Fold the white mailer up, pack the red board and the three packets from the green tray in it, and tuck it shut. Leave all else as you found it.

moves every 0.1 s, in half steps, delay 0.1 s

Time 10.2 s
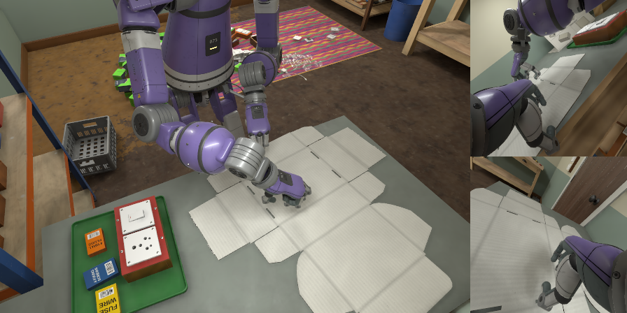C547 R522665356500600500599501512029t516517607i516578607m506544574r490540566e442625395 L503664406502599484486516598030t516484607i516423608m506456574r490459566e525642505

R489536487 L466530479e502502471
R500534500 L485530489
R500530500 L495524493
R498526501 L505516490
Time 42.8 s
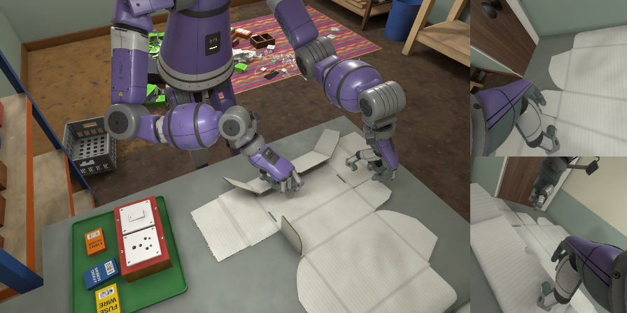C547 R524661370512599491582485445030t517516607i516578607m506544574r490540566e424627400 L575652372464593511412462529029t516483607i516423607m506456574r490459566e552611446

L468510495493530483500e498528527
Rt501499500 L470514490492530484500
L474520489490532487500
Rt501499500 L479528491490532487500
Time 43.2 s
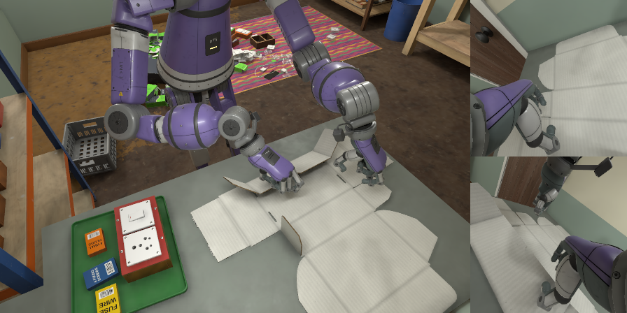C547 R524662370512599491582485445029t516516607i516578607m506544574r490540566e424627400 L569653371478597513417475550029t516483607i516423607m506456574r490459566e551617451

L484532493490530487500
L486534497489528489500
Rt500499500 L490534497491528493500
L495534498493528494500
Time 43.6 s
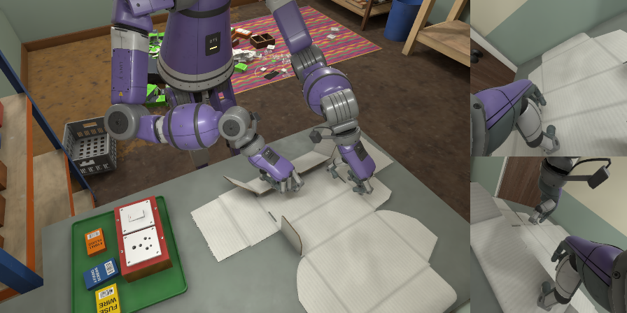C547 R524662370512599491582485445029t516517607i516578607m506544574r490540566e424627400 L565660370492599508431488571029t516483607i516423607m506456574r490459566e551623458

L501532497497532497500
L504530499498532501500
Rt501498501 L504518499498520501500
hold
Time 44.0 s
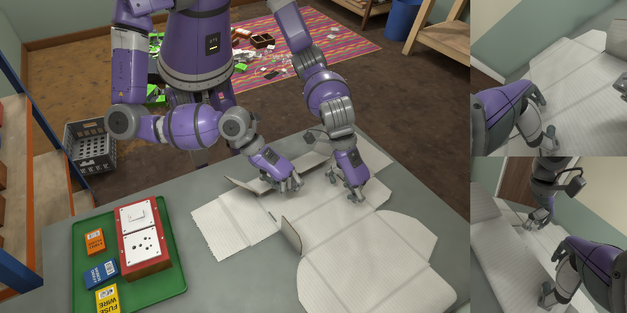C547 R524662370512599491582485444029t516517607i516578607m506544574r490540566e424627400 L565667369495600507448491585029t516483607i516423607m506456574r490459566e553624462

hold
L500502500
L502496499500496500500
L505468502500478500500
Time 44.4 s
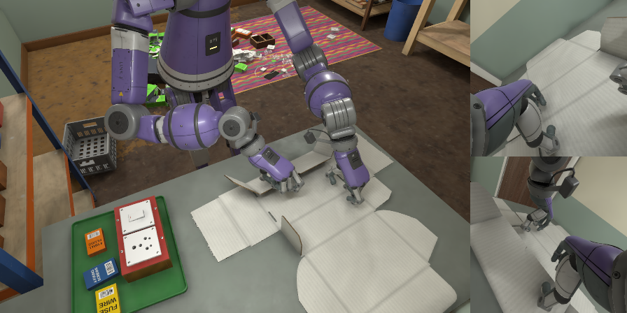C547 R524662370512599491582485444030t516516607i516578607m506544574r490540566e424627400 L565667370496600507449492585029t516483607i516423607m506456574r490459566e553624462

Rt501499500 L513442506501458502500
L537452518501444502500e504488488
L565478528502440499500e525482497
L582490532502438499500e525482499
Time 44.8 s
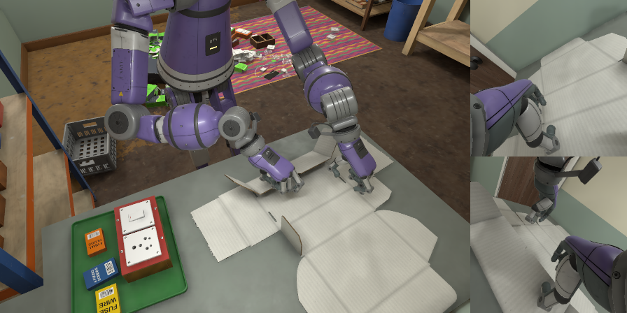C547 R524662370512599491582485444029t516516607i516578607m506544574r490540566e424627400 L568658371493600505428491569029t516483607i516423607m506456574r490459566e553623460

L579498531500438500500e512486493
L573506527500436500500e500488485
L559520520502438499500e492488475
L540544510502438499500e481488462
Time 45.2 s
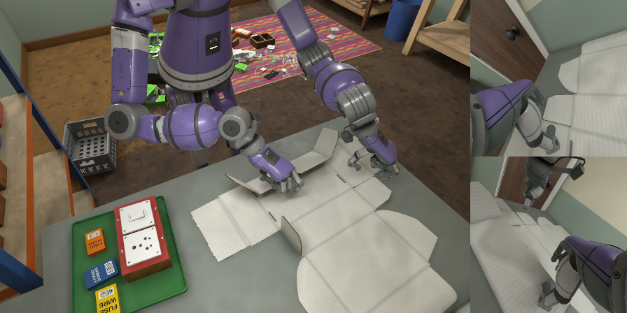C547 R524662370512599491582485445029t516516607i516578607m506544574r490540566e424627400 L585657378491600502405491530029t516483607i516423607m506456574r490459566e556619459

L522560500502442499500
L507550497501464497500
L501532497499488498500
L500522500
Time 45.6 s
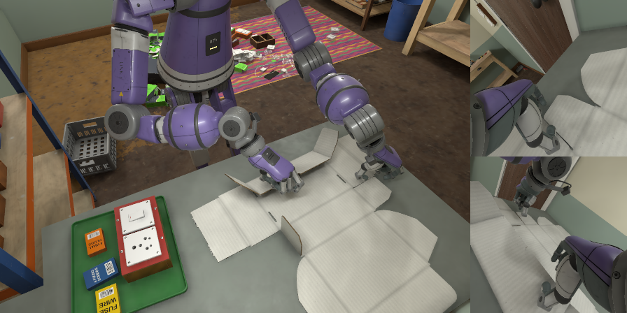C547 R524662370512599491582485444029t516516607i516578607m506544574r490540566e424628400 L590668379491600499401491490029t516483607i516423607m506456574r490459566e551617451

L500520500
L499512498
hold
hold
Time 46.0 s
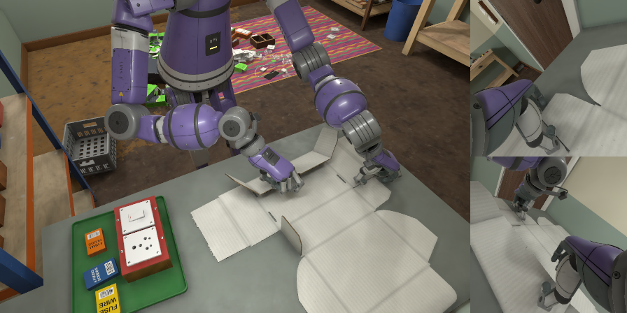C547 R524662370512599491582484445029t516516607i516578607m506544574r490540566e424627400 L590670379492600498401491490029t516483607i516423607m506456574r490459566e551617451

L493506494i500499501
L487506490
L482506488i500499502
L480504488
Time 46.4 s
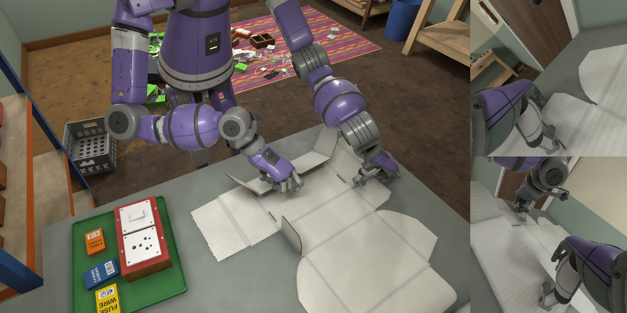C547 R524662370512599491582485445029t516516607i516578607m506544574r490540566e424627400 L589670378492600498401492490030t516483607i516421607m506456574r490459566e550617450

L484500491501500504500i500501502
L489494494500502506500i500504501
L491486495499502513500i501506500
L493480494498502516500i501508499
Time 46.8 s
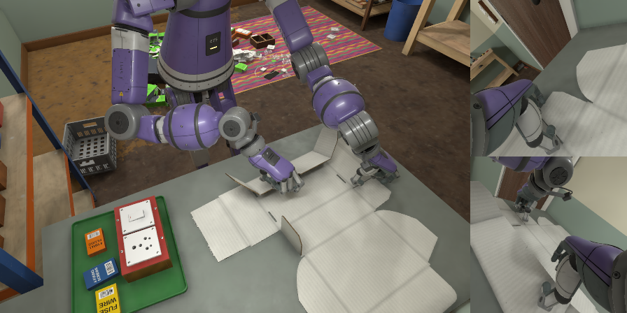C547 R524662370512599491582485445029t516516607i516578607m506544574r490540566e424628400 L587669377490599499401490490032t516483607i515416609m506456574r490459566e549616449

L494484496499502513500i502510498
Li502511498
Li502512497
L491502495i502512497
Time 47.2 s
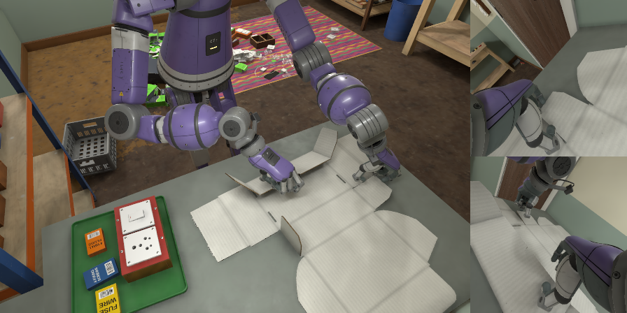C547 R524662370512599491582485445030t516516607i516578607m506544574r490540566e424628400 L587666377483599498402483490031t516483607i516419609m506456574r490459566e551615449

L491498495i502511497
Rt502499500 L489486494500506511500
L489472494499510520500i501509498
Rt502500500 L484462493498516522500
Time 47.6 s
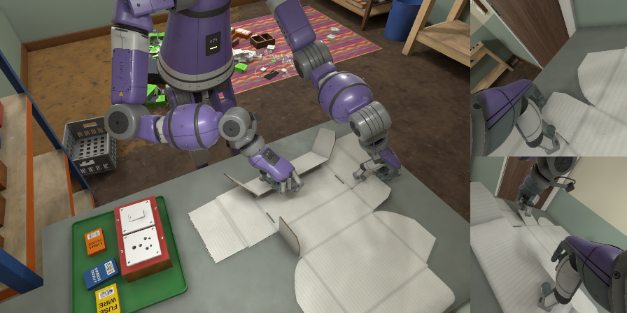C547 R524662370512599491582485445030t516516607i516578607m506544574r490540566e424628400 L587663377477597498403476493029t516483607i516423607m506456574r490459566e552614449

L479462491500522522500
L475464486499526520500i501506499
L470470484500526517500
L467476481501528514500i500503501
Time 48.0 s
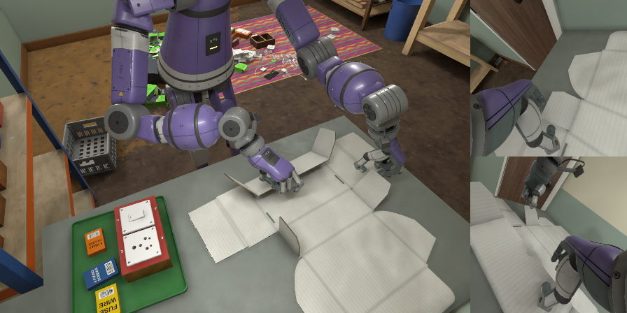C547 R524662370512599491582485445030t516516607i516578607m506544574r490540566e424627400 L582654375464593502407464508026t516483607i517428605m506456574r490459566e554612448

L467482481503530512500i500500502
L469486482501532502500i499498502
Rt501500500 L466492485498534494500i499497501
L465500492495532487500i499497501e498520518
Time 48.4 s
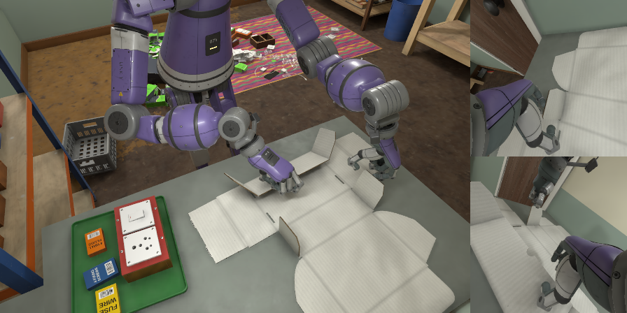C547 R524662370512599491582485444030t516516607i516578607m506544574r490540566e424628400 L575651372464593511412462529027t516483607i517427607m506456574r490459566e553611446

L465506499493530483500i500497500e505524528
L467510498493530483500i500497500e509520529
L471516492492530486500i500498500e507518523
L477522490490532487500
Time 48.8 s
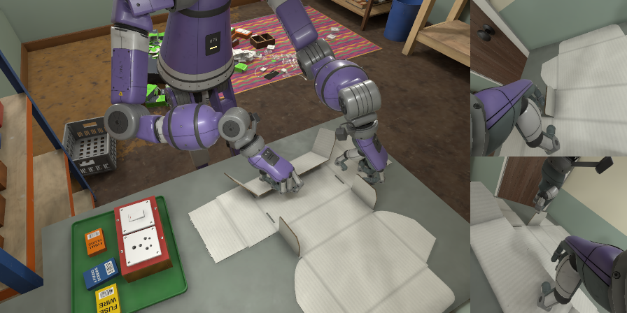C547 R524662370512599491582485445030t516516607i516578607m506544574r490540566e424627400 L569652372478597513416474548029t516483607i516423608m506456574r490459566e554614451

L479528491490532487500
L483530494491530488500
L485536495490528491500
L490536497491528493500
